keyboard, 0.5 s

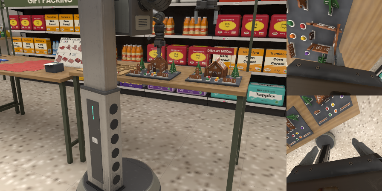R 366 40 1538, 0 100 0, 76 0 -65, 110. L 125 303 1964, 0 100 0, 43 0 91, 5. Base. Camera 1285, 0 31 95, 100 0 0

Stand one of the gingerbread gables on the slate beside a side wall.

L> f14 s1 x5
